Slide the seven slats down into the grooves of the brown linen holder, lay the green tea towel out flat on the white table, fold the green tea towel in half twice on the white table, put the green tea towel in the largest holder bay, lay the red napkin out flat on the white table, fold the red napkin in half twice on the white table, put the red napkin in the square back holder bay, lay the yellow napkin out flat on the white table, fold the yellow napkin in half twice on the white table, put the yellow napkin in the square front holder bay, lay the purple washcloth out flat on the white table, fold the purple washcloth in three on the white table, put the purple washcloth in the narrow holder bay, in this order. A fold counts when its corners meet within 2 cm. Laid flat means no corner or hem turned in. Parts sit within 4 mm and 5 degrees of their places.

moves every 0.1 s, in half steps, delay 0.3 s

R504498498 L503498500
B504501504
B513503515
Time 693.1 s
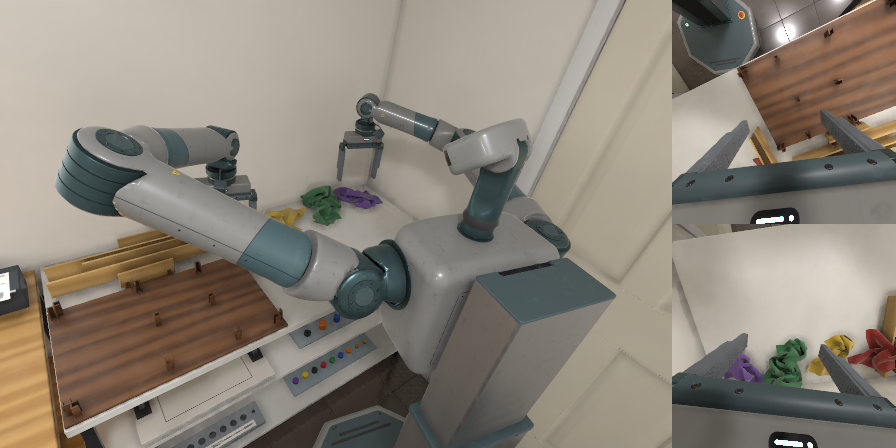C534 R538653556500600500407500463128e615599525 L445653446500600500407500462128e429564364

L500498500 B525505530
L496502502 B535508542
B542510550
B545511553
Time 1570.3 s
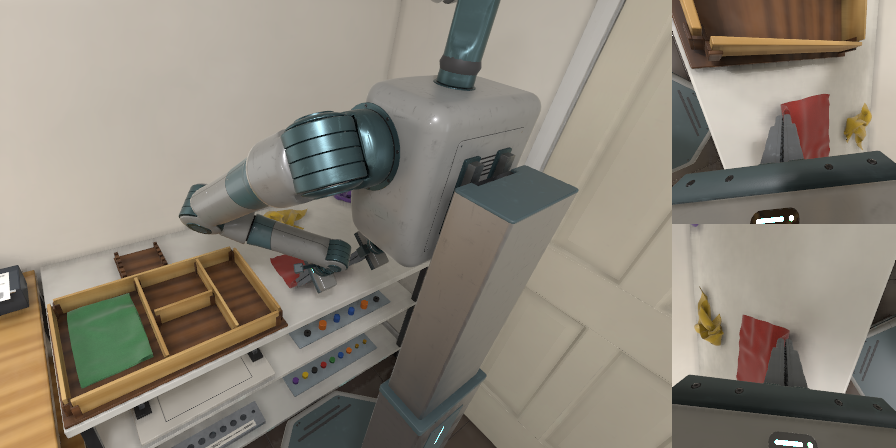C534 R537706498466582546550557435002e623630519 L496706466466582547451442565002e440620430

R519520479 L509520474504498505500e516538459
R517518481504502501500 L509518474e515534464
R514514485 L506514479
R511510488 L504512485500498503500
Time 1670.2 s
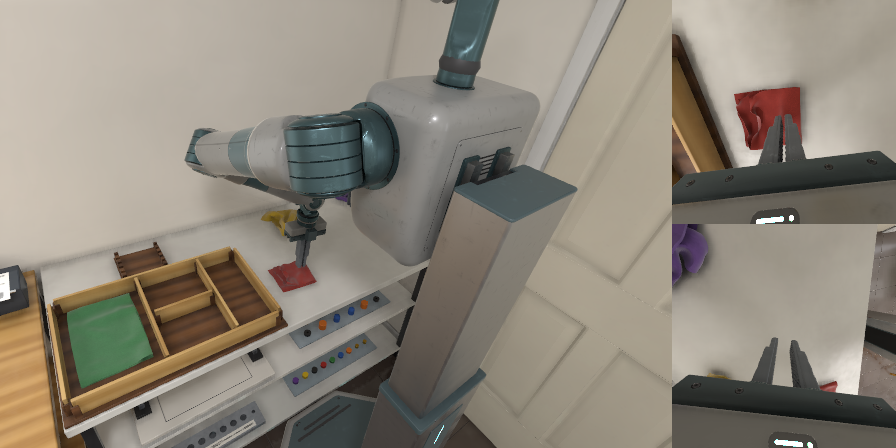C534 R537685561503597474530475408022e611595546 L494707489496600498583505556005e439594450

L500510497
L500510497
L500510497500500500504
L500510497
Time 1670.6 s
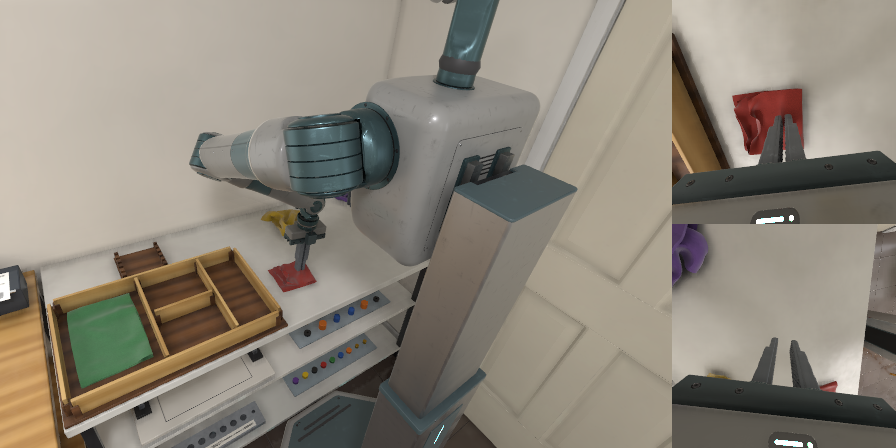C534 R537685561503597474530475408022e611595546 L494711489494600496583507556005e441596450

L498508496499500502508
L496504495
L495500494499500502506
L493498492499500502500
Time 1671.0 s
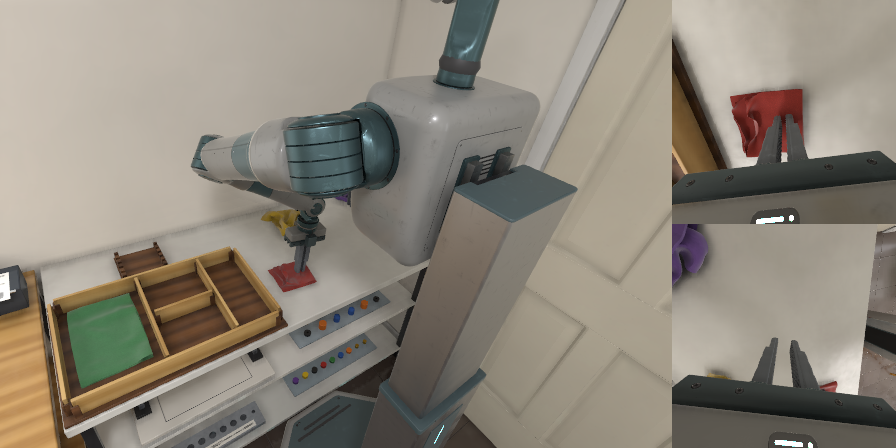C534 R537685561503597474530475408022e611595546 L494713489494600496583507556008e442598450

L492498491499500502507
L490498493
L490498493500500500507
L490498493
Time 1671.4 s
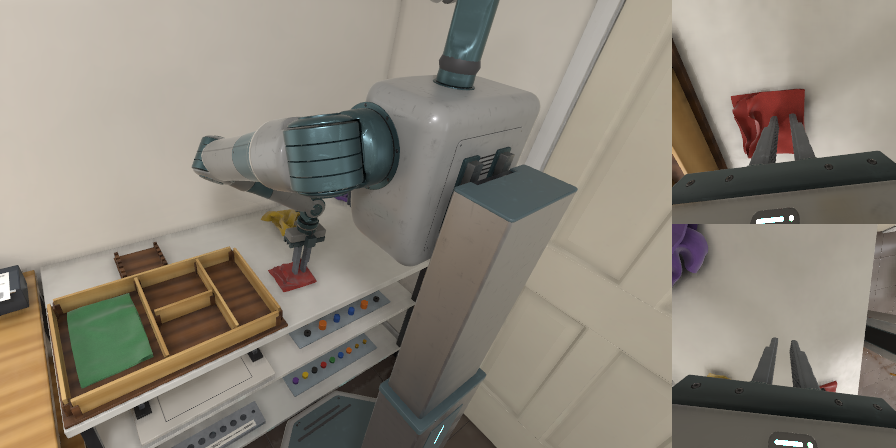C534 R537685561503597474530475408022e611595546 L493714489493600495583509556020e442598450

L492498491501500498507
L492498491502500497500
L492498491502500497508
L490498493502500497500
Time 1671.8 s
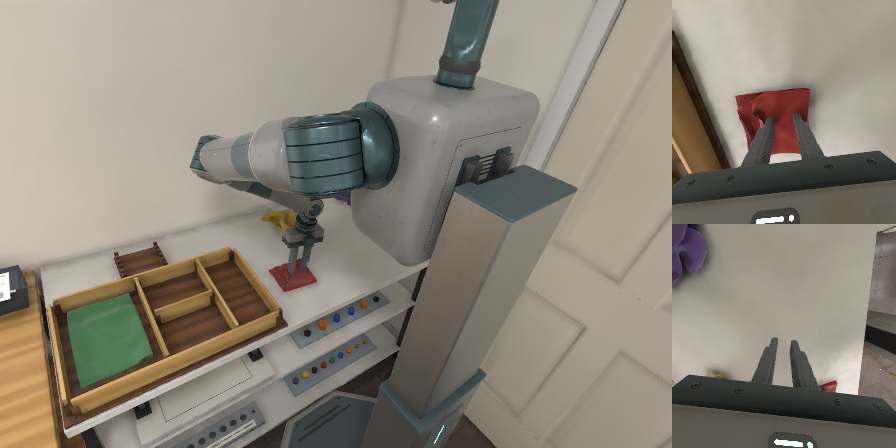C534 R537685561503597474530475408022e611595546 L492714488492600495583509555034e441598450

L489498492502500497507
L489498492
L492498491502500497507
L492498491
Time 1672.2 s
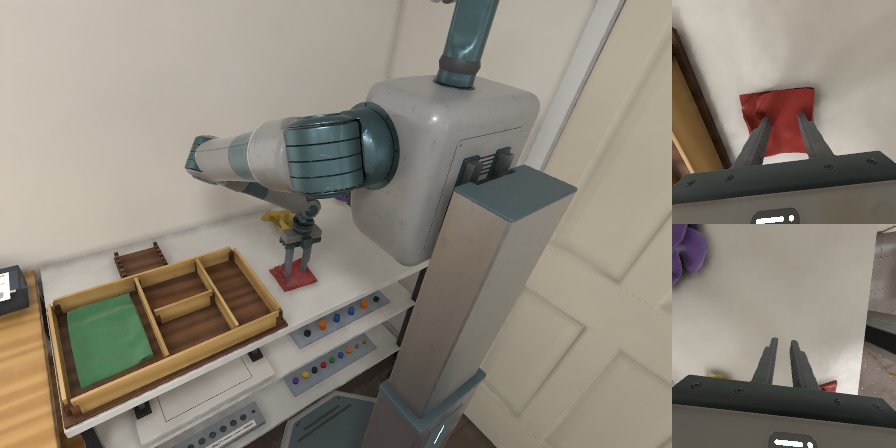C534 R537685561503597474530475408022e611595546 L491714487494600496583507556049e439598448

L492498491501500498507
L492498491501500498500
L492498491501500498507e492494497
L492498491
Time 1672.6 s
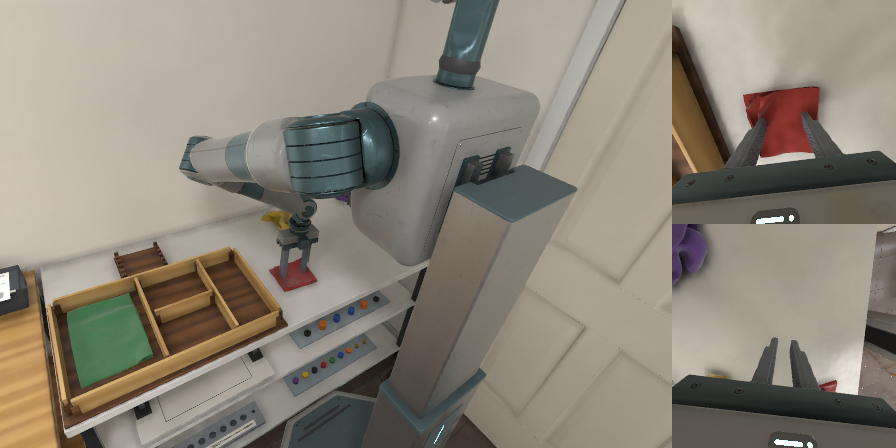C534 R537685561503597474530475408022e611595546 L489714486496600497583505556063e436597446

L490498493501500498508
L492498491
L490498493501500498506
L492496491
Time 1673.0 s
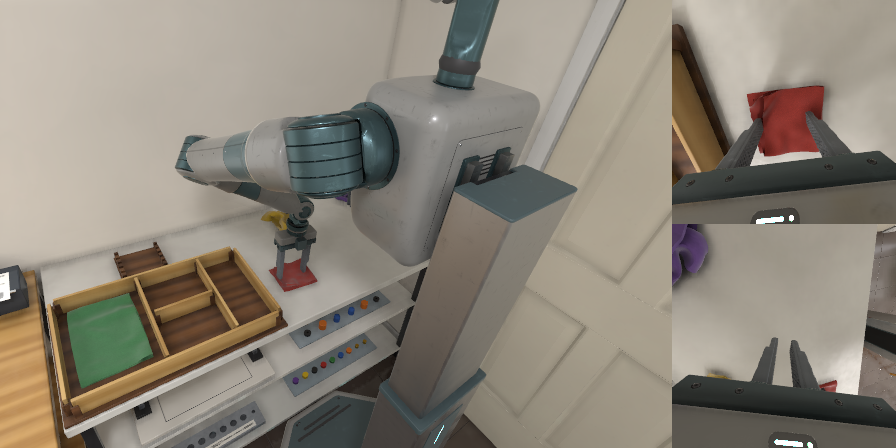C534 R537685561503597474530475408022e611595546 L487714485496600498583504556077e434597445

L490494493
L493488492
L495482494
L498474496
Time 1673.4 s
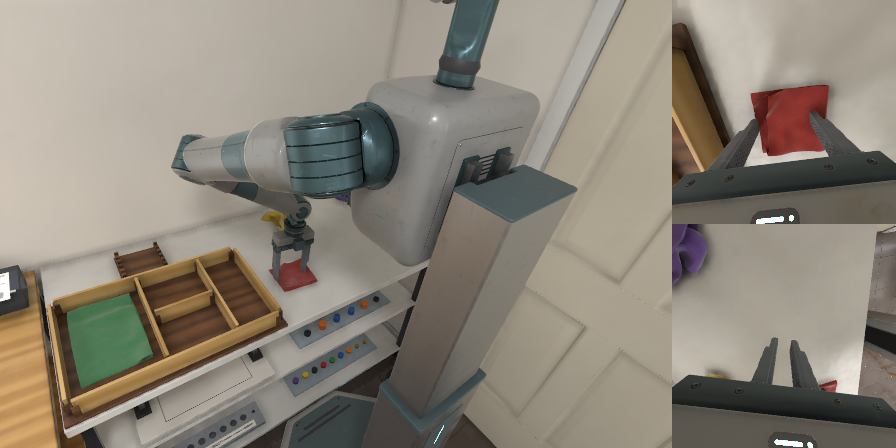C534 R537685561503597474530475408022e611595546 L486714484497600498583503556091e433596444

L497466498500500500506
L500462497
L500462497
L500462497500500500497
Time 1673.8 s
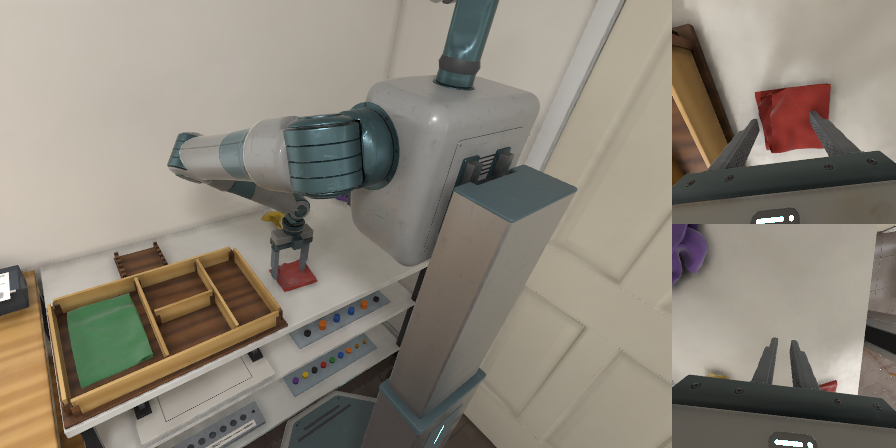C534 R537685561503597474530475408022e611595546 L485711483497600499583503556091e431594443

L500464497
L500472497
L500480497
L500488497
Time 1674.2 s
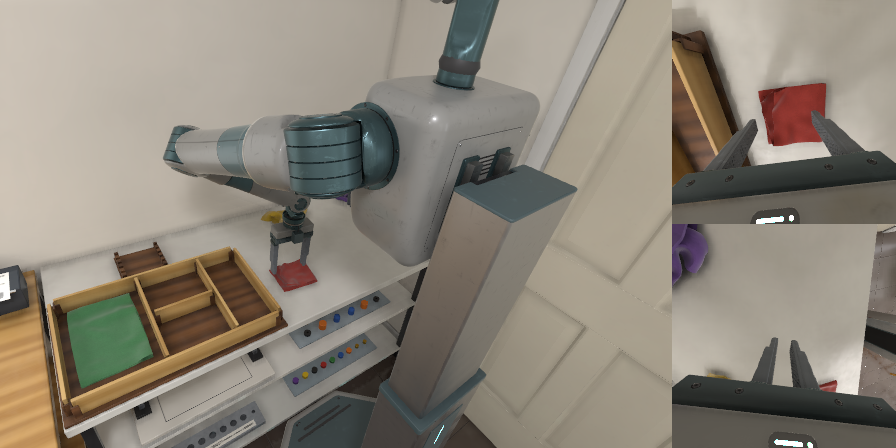C534 R537685561503597474530475408022e611595546 L485706483497600499583503556097e429590443

hold
L500496497
hold
hold
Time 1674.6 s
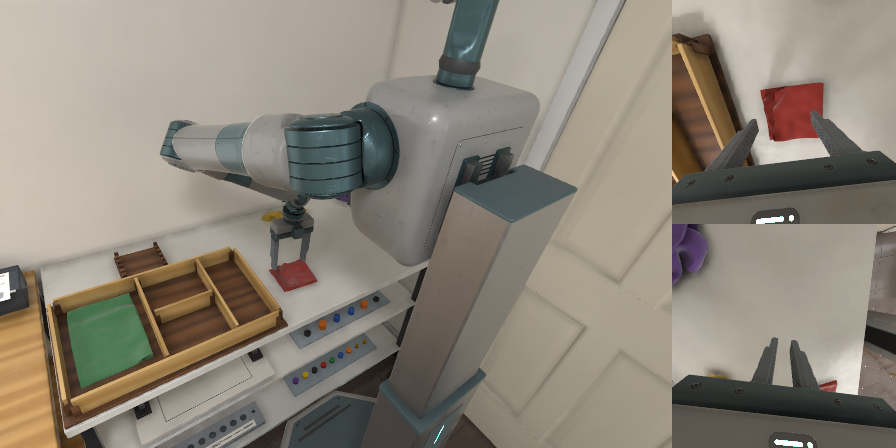C534 R537685561503597474530475408022e611595546 L485701483497600499583503556094e428588443

L506498502500502500491
L511500508501502498469
L521500519501504498500
L531500526501504498474
L537498534501506498500
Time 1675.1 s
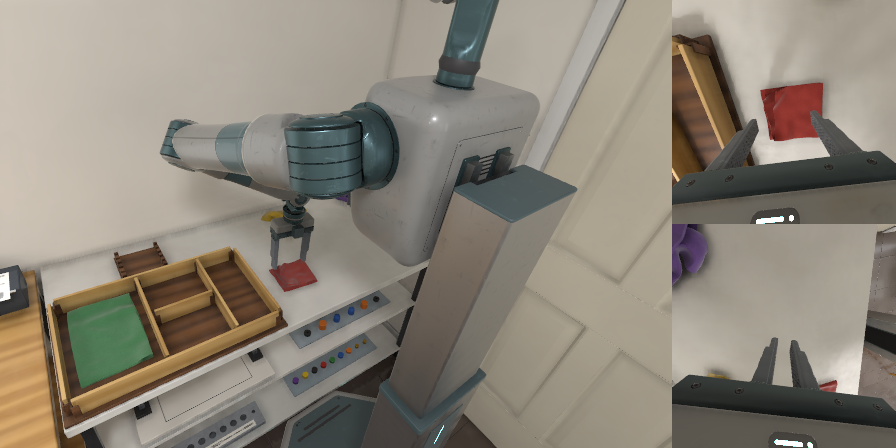C534 R537685561503597474530475408022e611595546 L485701483497600499583503555094e428588443

L540498536502506497477
L539500538502506497500
L540500536502506497485
L536504532e537506528
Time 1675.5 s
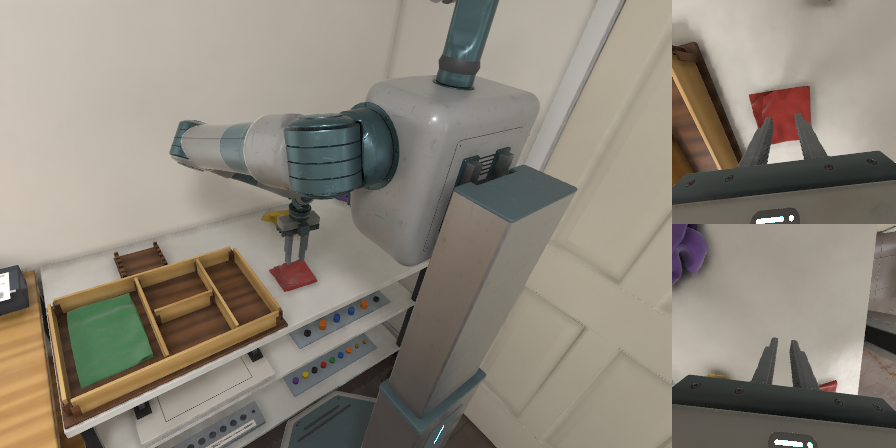C534 R537685561503597474530475408022e611595546 L490701488498600499585502553025e432589446

L531510529501504498500
L521518521501504498500
L515522514
L507524508
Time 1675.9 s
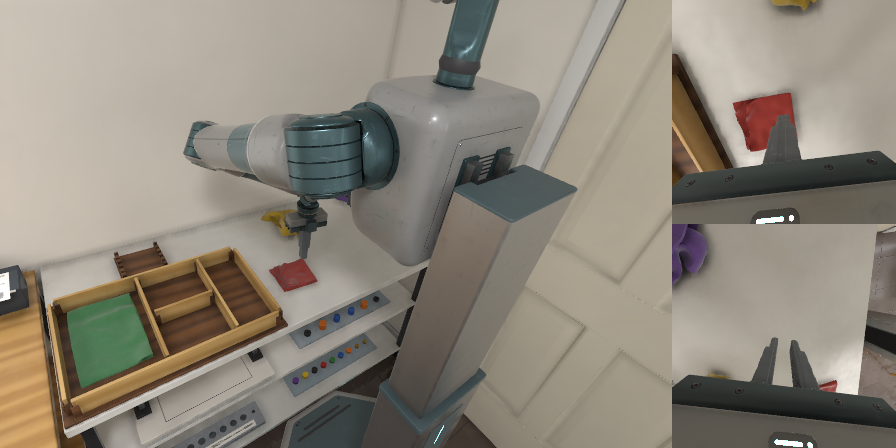C534 R537685561503597474530475408022e611595546 L496702495500600500586500550000e438590451

L502524504
L500522500
L500520497
L498516496
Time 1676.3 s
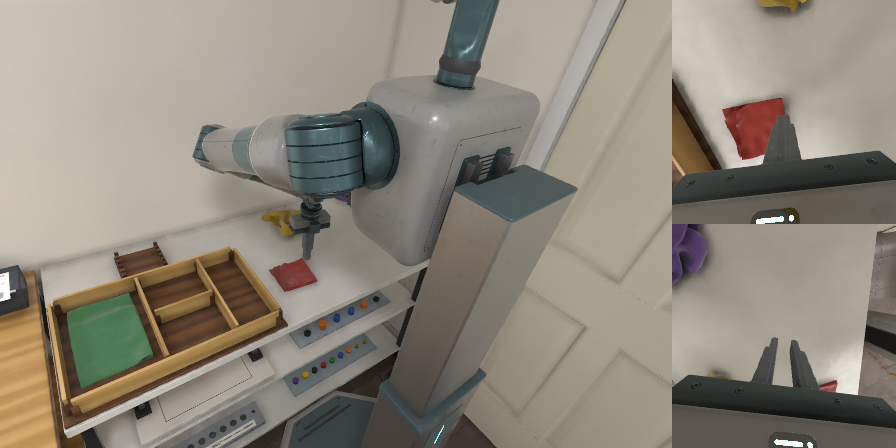C534 R537685561503597474530475408022e611595546 L499705498500600500587500549000e442592453

L494512495
L492508494
L489508492
L489508492
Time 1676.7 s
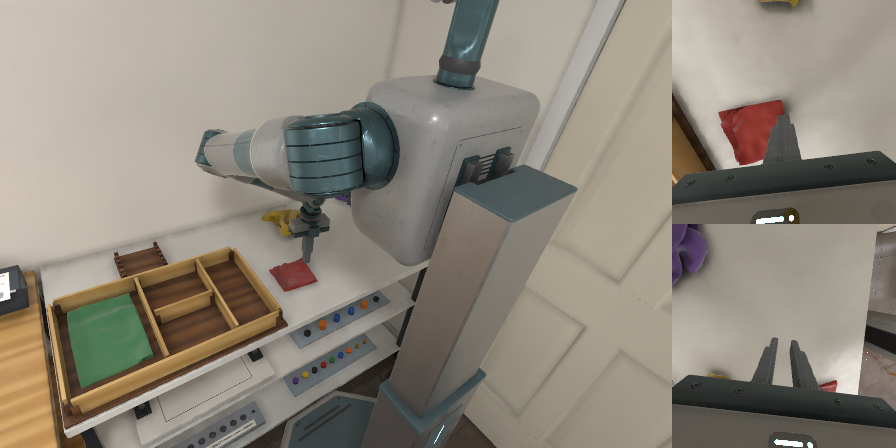C534 R537685561503597474530475408022e611595546 L499709498500600500587500549000e443595453

L489508492
L490508493
L490508493
L490508493
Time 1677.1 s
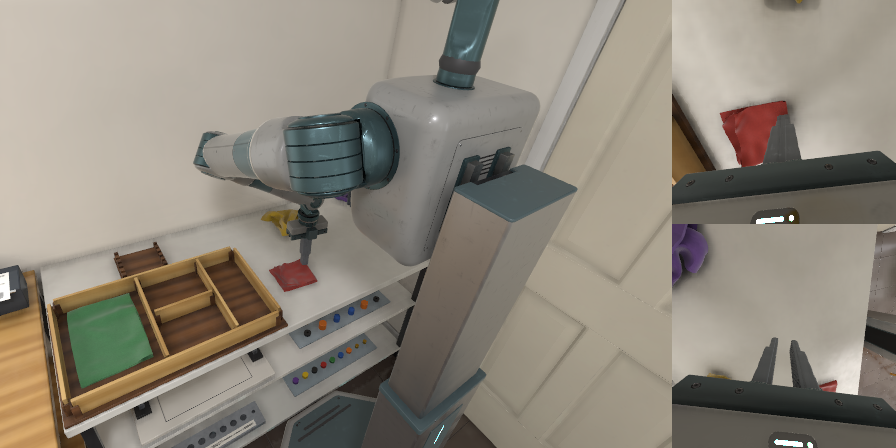C534 R537685561503597474530475408022e611595546 L497711497500600500587500549000e442596452

L492508494
L493508492
L495506494
L496500495
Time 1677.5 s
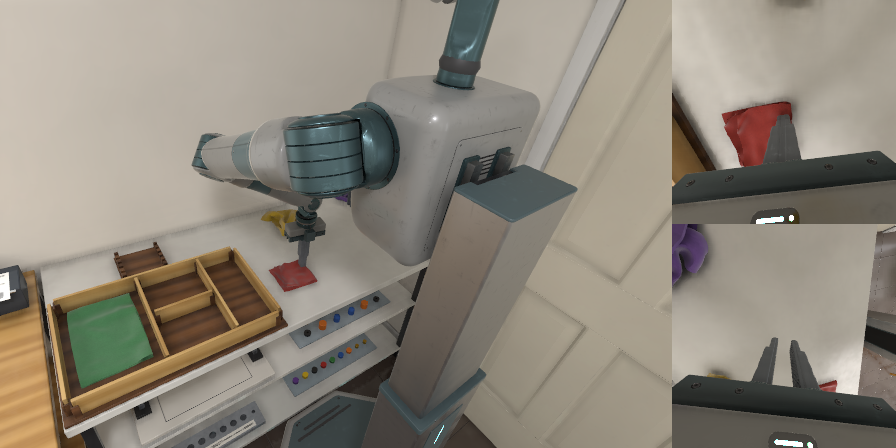C534 R537685561503597474530475408022e611595546 L496713496500600500587500549000e442597451

L497492498
L497480498
L497472498
L495466494
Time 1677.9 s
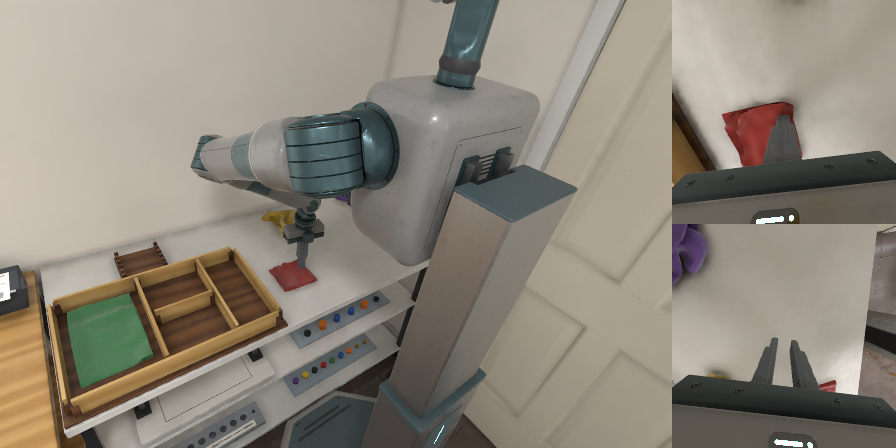C534 R537685561503597474530475408022e611595546 L495714496500600500587500549000e441598450

L490464490
L481462488
L475462486
L472464484
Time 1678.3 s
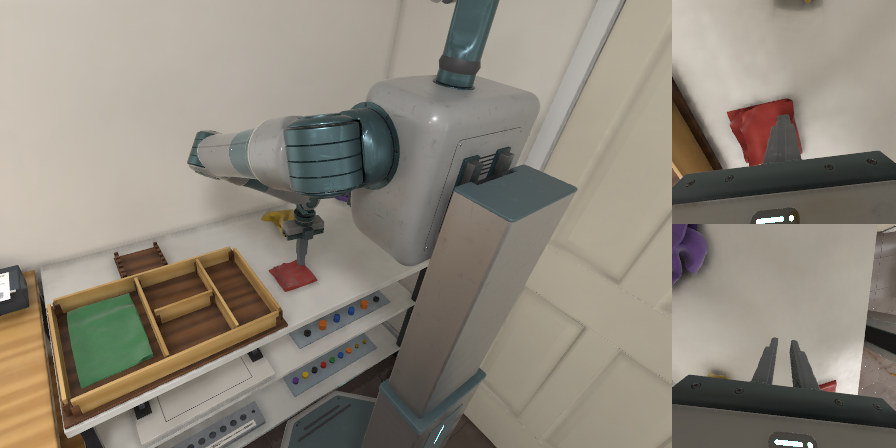C534 R537685561503597474530475408022e611595546 L494709495500600500587499549000e440595450

L472466484e473468489
L477472485
L481480488
L489488492
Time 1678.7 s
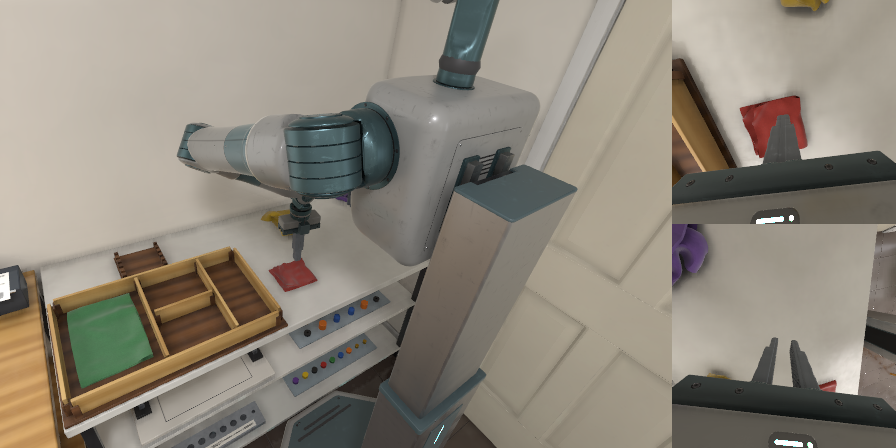C534 R537685561503597474530475408022e611595546 L490703493500600500587499549000e435591448

hold
hold
hold
L498498496502500497500
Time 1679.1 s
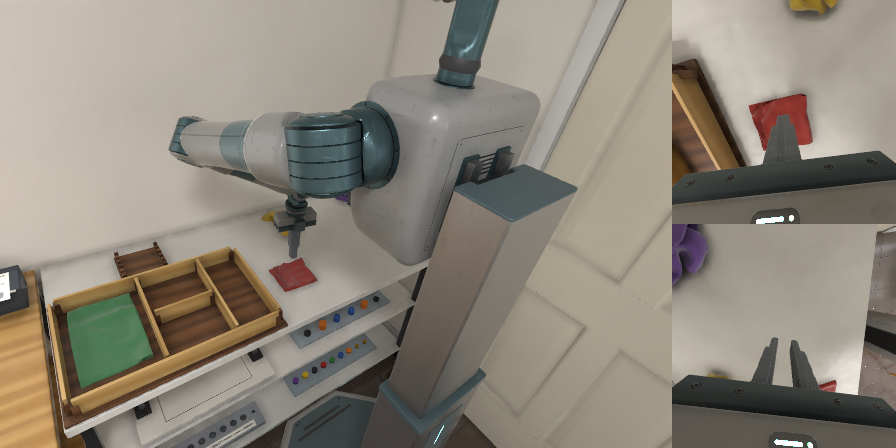C534 R537685561503597474530475408022e611594546 L487700492500600500587499549000e432587447

L495500494506500492514
L490500490511498483508
L485502486515498477500
L481502485517498471500
L481500485519498469510
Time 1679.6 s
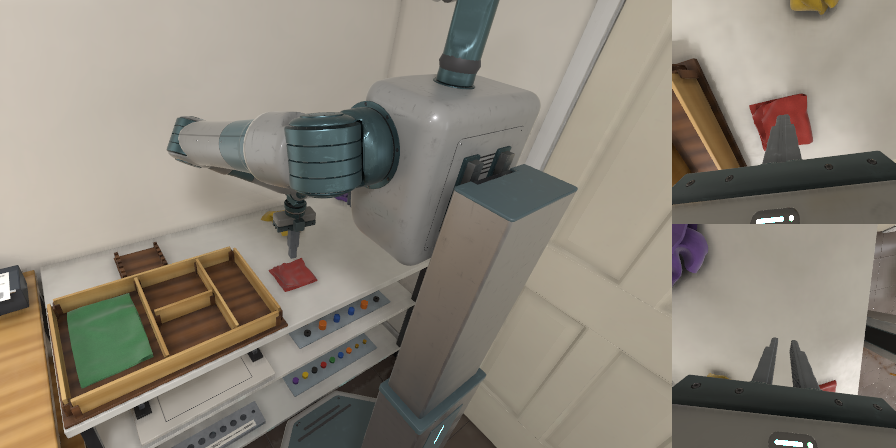C534 R537685561503597474530475408022e611594546 L487700492502600501587498549012e430587445

L483500487520498467500
L484502485520498467500
L485502486520498465500
L488502489520498465505
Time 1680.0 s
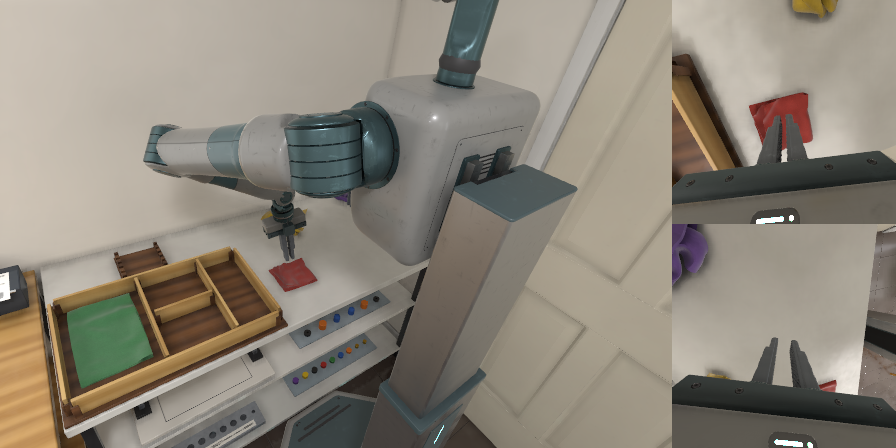C534 R537685561503597474530475408022e611594546 L484701490517598510585480549017e421589434

L490504490520498465500
L489504492520498467500
L489504492520498467500
L489502494520498470503
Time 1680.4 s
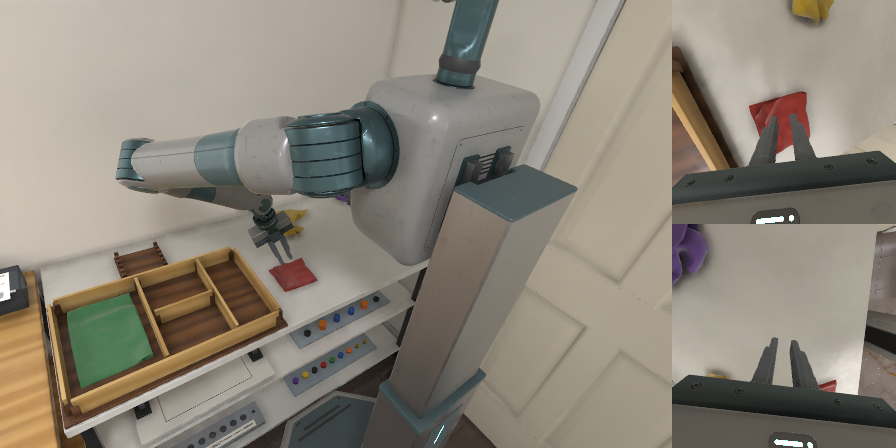C534 R537685561503597474529475408022e611594546 L482701488535591521578459547021e414592419

L492500494515498477500
L494498495511498483500
L498498496507500490500e503526472
Le503514487
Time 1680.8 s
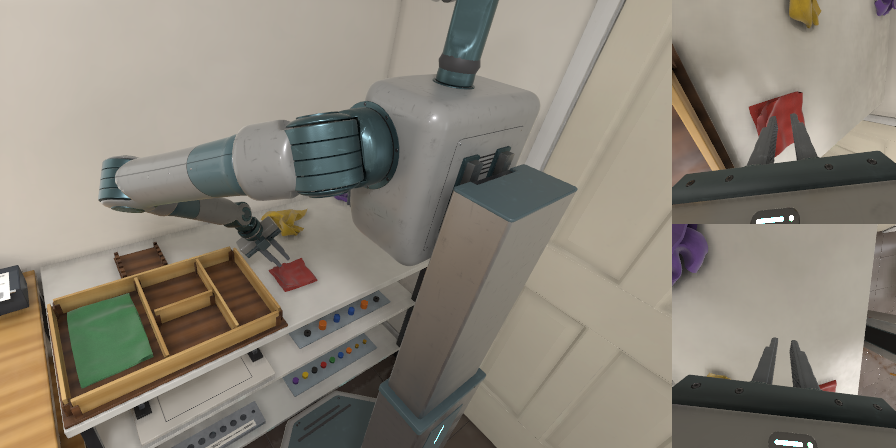C534 R537685561503597474530475408022e611594546 L480702487551580531568440542024e411597407

hold
hold
hold
hold
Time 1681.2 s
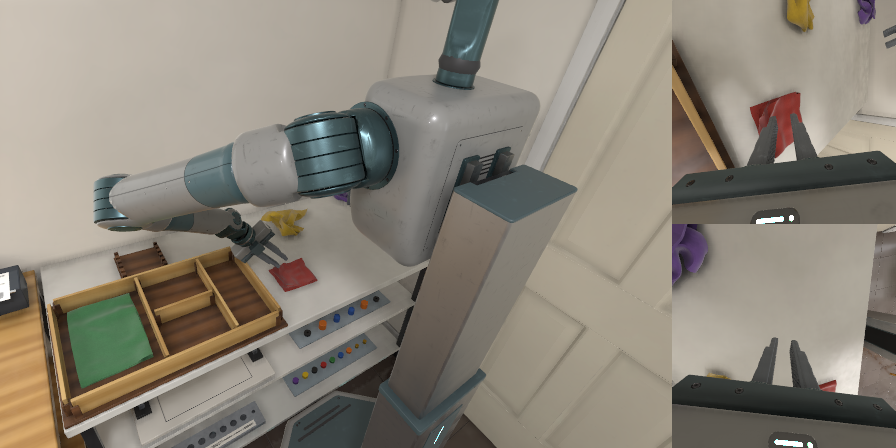C534 R537685561503597474530475408022e611595546 L479702486557574535564433539024e411602401

hold
hold
L503496500
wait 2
L502498497
hold
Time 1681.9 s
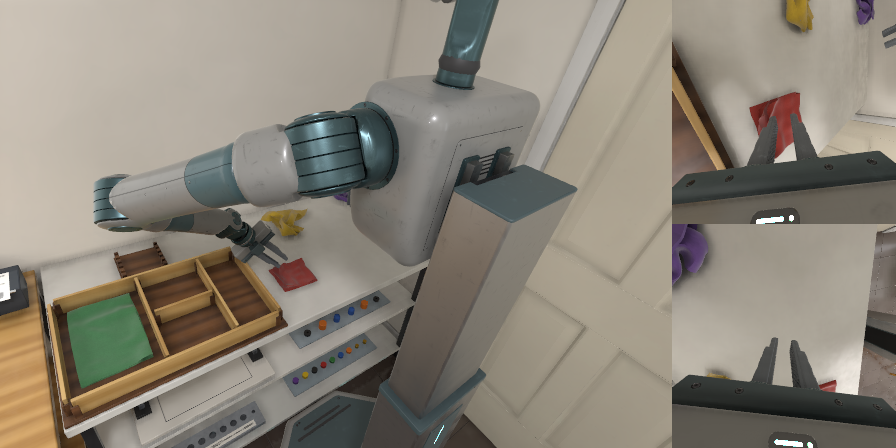C534 R537685561503597474530475408022e611595546 L479702487557574535563433538024e411602400

hold
L502500501
L501502506
L503504512500500497500
L505508516
L504512518
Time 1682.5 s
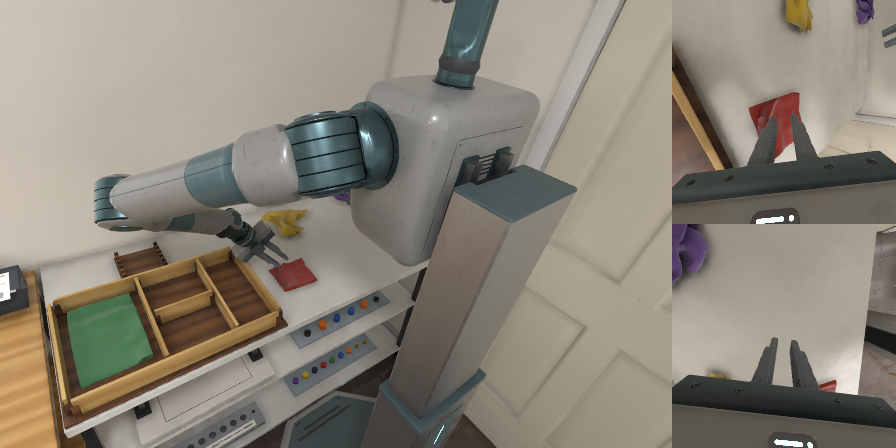C534 R537685561503597474530475408022e611595546 L480702487557574535563433538024e411602401

L502512517
L498512509
L494512501
L489508494
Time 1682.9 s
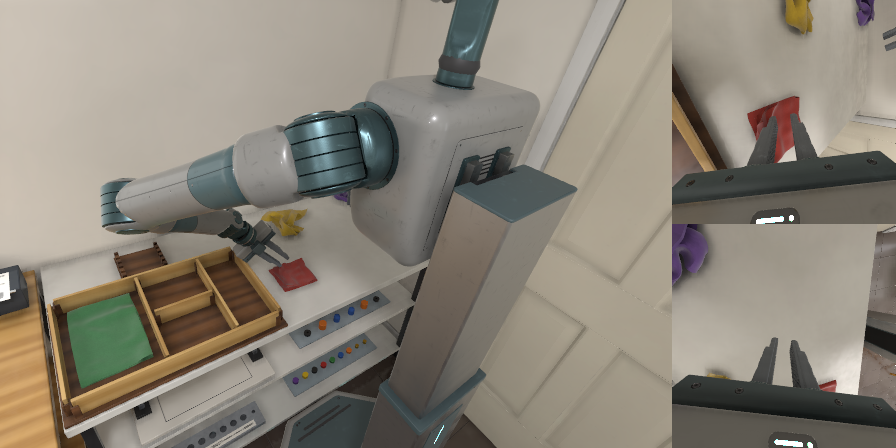C534 R537685561503597474530475408022e611595546 L480704490558574535563432539024e413605402

L484504491500498500500
L484502488
L485502486
L488502486
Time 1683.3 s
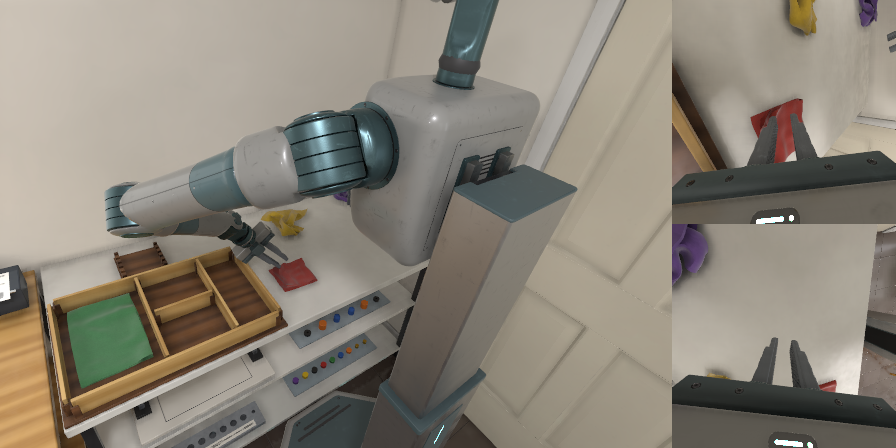C534 R537685561503597474530475408022e611595546 L479706490558574535563432539024e414607402

L488504486e498500496
L490506487e500502497
L490506490e501504498
L494508491e505508496
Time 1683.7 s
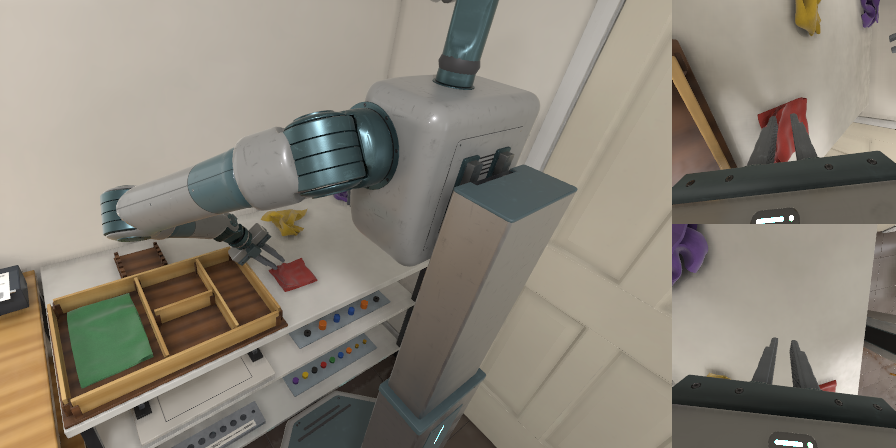C534 R537685561503597474530475408022e611595546 L477707489558574535562432539024e414607400

L499508492e506510499
L502510494e506510502
L505508496e506510502
L505506496
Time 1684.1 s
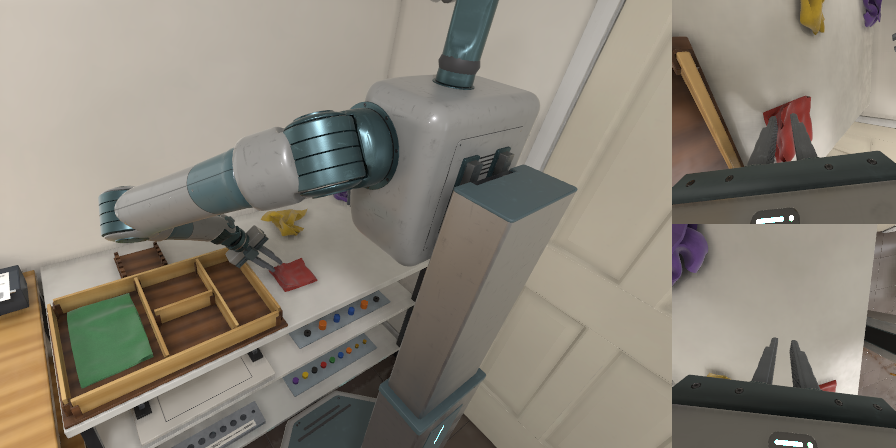C534 R537685561503597474529475408022e611595546 L475708487558574535562432539024e413607399

hold
L502502497
hold
hold
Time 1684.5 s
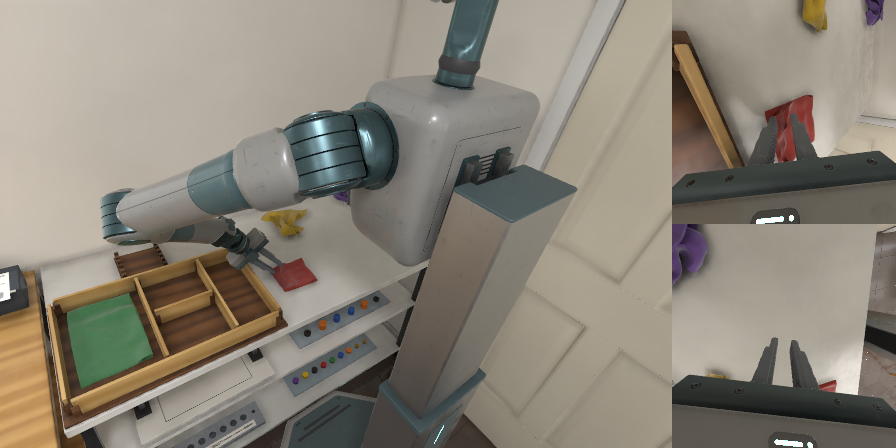C534 R537685561503597474530475408022e611595546 L475710487558574535562432539024e414608399

hold
L503498500
hold
L507498500
L509498502
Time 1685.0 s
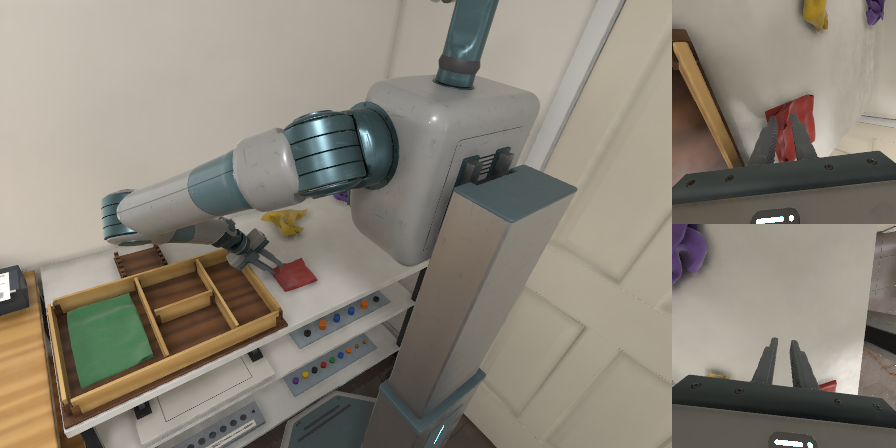C534 R537685561503597474530475408022e611595546 L476710487558574535562432539024e414609399

L512500501
L512500504500502503500
L512500504
L514498505
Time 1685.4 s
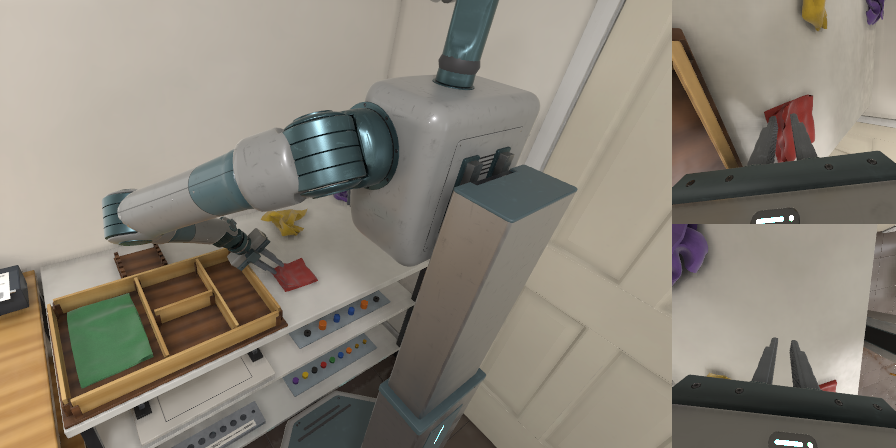C534 R537685561503597474530475408022e611595546 L477710487558574535562432539024e414609399

L512498504
L512498504
L511498506
L511498506
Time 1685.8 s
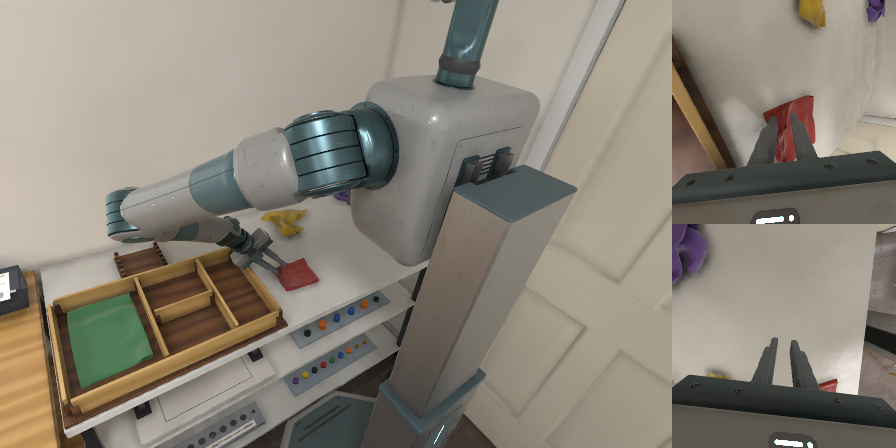C534 R537685561503597474530475408022e611595546 L479711488557574535563433539024e415609401

L511498506
L510498503
L510498503
hold
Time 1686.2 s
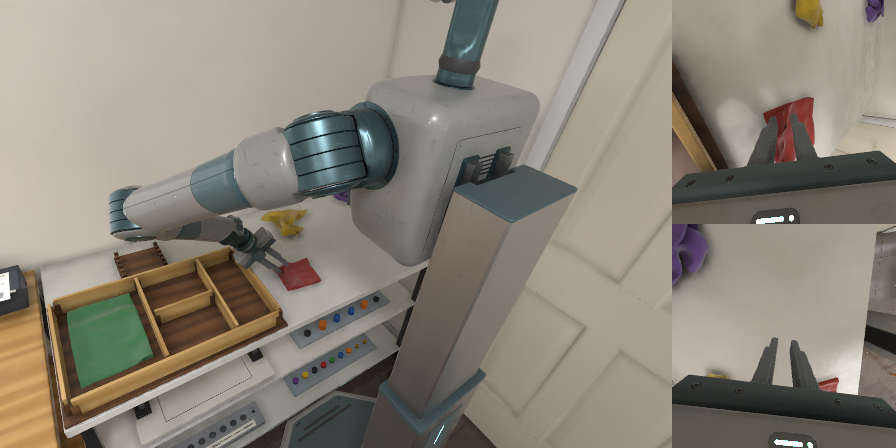C534 R537685561503597474530475408022e611595546 L480711489557574535563433539024e415609403

hold
hold
hold
hold
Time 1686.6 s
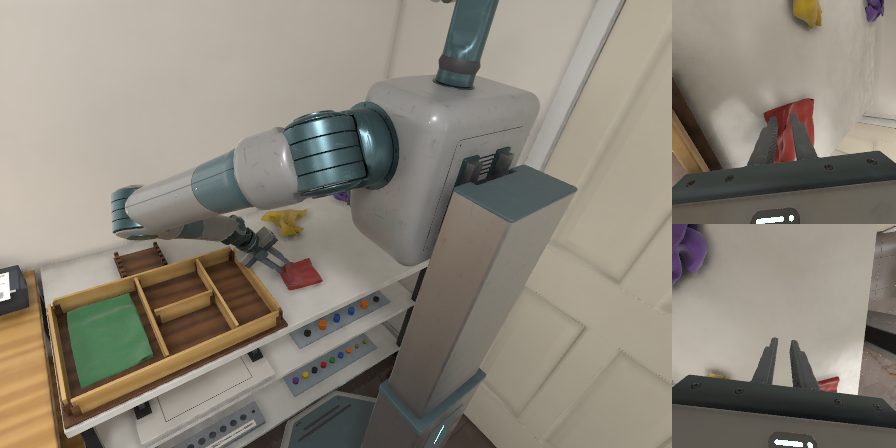C534 R537685561503597474530475408022e611595546 L482711490557574535563433539024e416609404

hold
L502496497
L504494498500498500500
L504492498
L506492499
L508494499
L510496500
L512498501
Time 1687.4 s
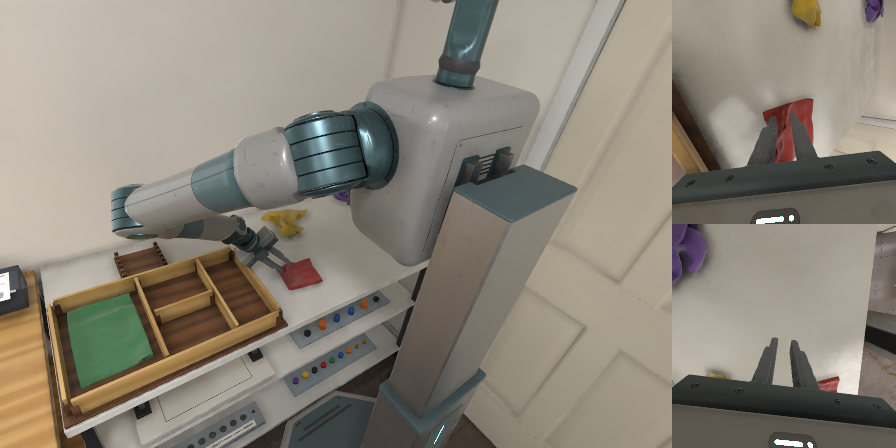C534 R537685561503597474530475408022e611595546 L482710490557574535563433539024e416608404

L512498501
L513498503
L513498503
L513498503e505500514
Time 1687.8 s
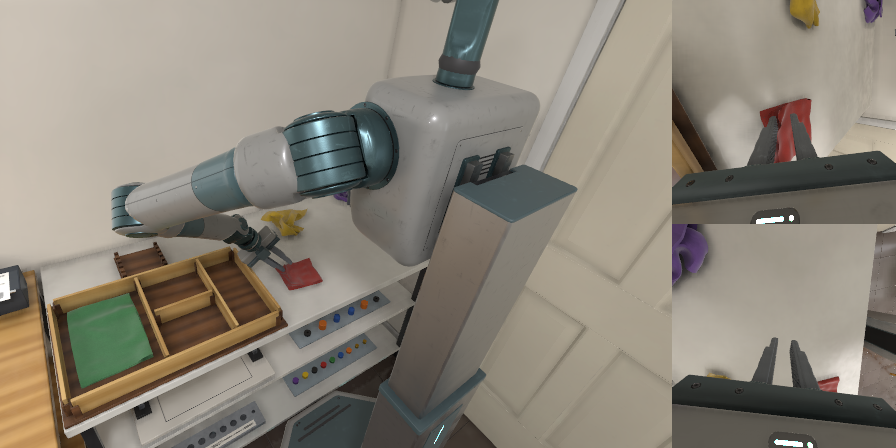C534 R537685561503597474530475408022e611595546 L483710490557574535563433539024e416608405

L512498504e505500514
L511496506e505500514
L511496506e507502510
L509498502e507504508
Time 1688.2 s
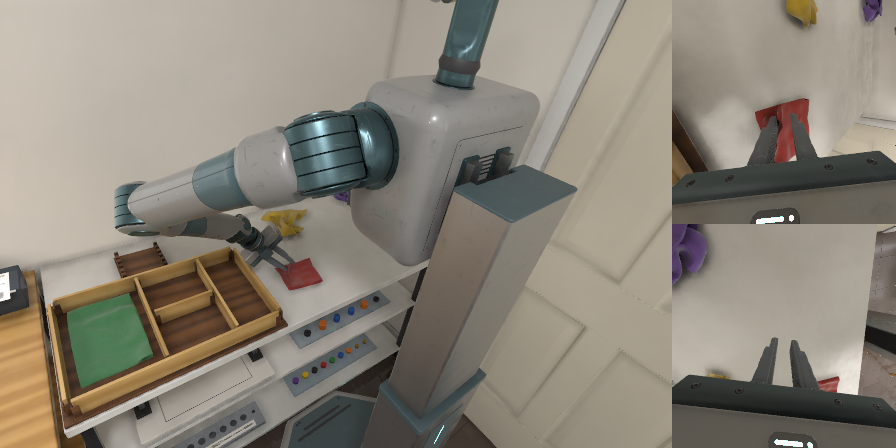C534 R537685561503597474530475408022e611595546 L485710491557574535563433539024e416608406

L507500500e505504506
Le505504504
hold
hold
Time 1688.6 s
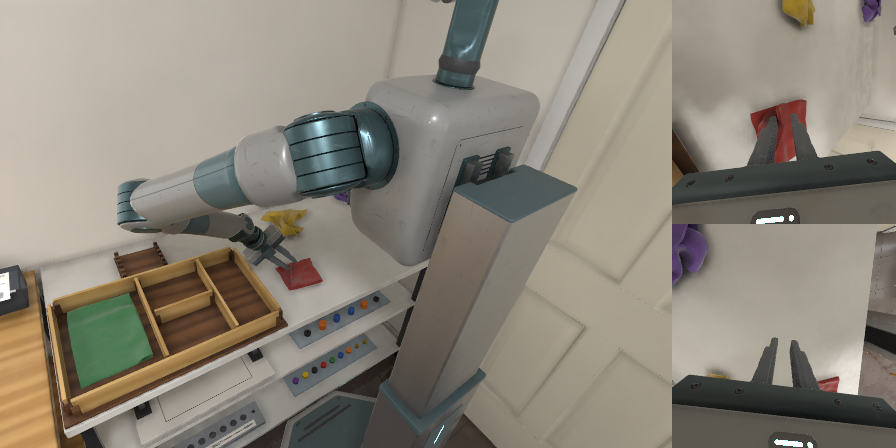C534 R537685561503597474529475408022e611594546 L487709492557574535563433539024e417608408

hold
hold
L500498497500500500503
L500498497500500500495
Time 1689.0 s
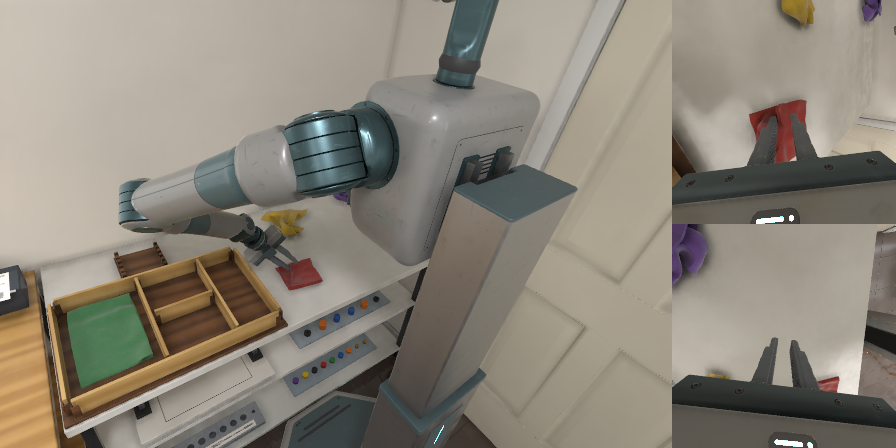C534 R537685561503597474529475408022e611594546 L487710493557574535563433539024e417608409

L498498496
L498500496501500498489
L498500496
L498500496501500498496
L498500496
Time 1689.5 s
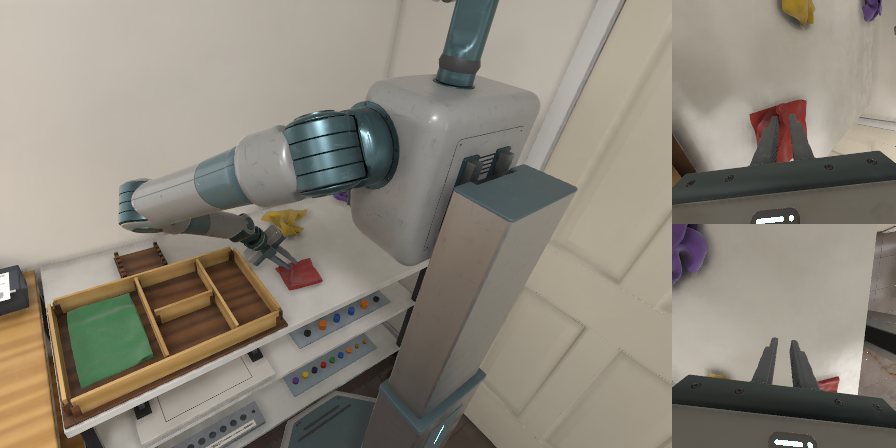C534 R537685561503597474530475408022e611594546 L487710493557574535563433539019e417608409

L496500495500500500497
L498502496
L498502496500500500497
L498502496
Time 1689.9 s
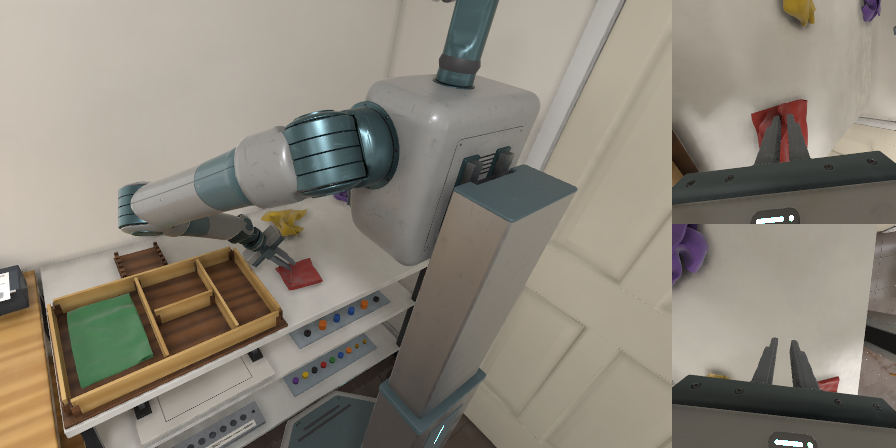C534 R537685561503597474530475408022e611594546 L487710492558574536563432539012e417609407

L498500496500500500505
L498500496
hold
L500500497500500500495
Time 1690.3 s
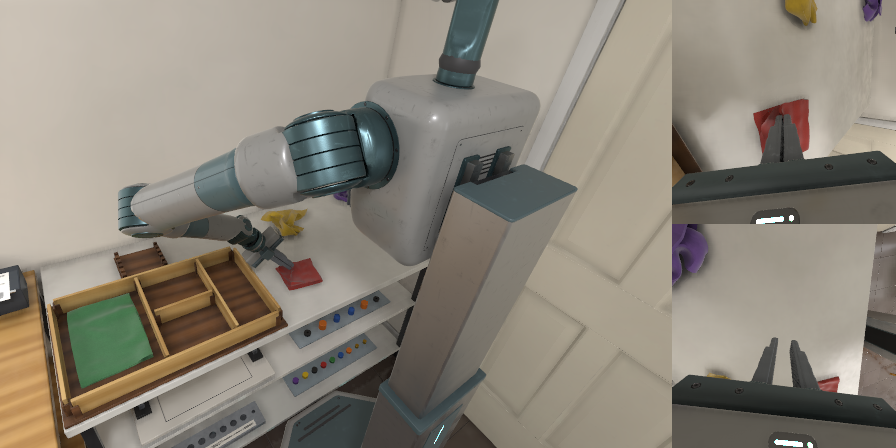C534 R537685561503597474530475408022e611594546 L486711492558574535562432539002e417610407

L500498497
L500498497
L500498497
hold
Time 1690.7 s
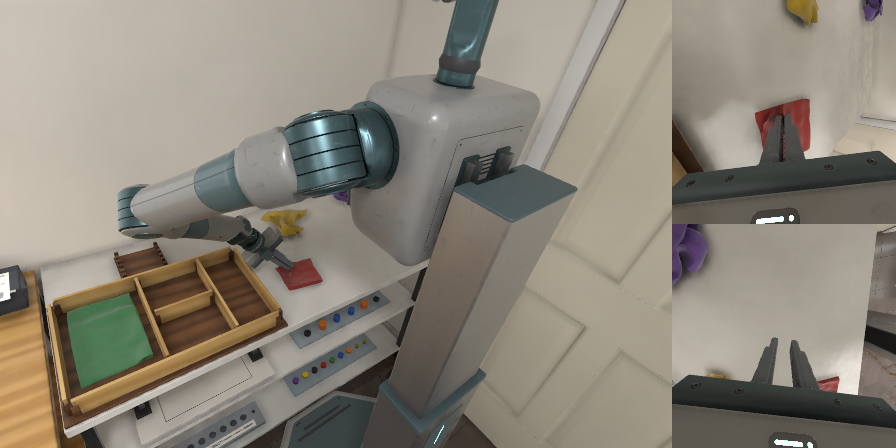C534 R537685561503597474530475408022e611594546 L486711492558574535562432539002e417610406

hold
L500498497
L498496496
L494494495
L492492494
L489490492
L487490490
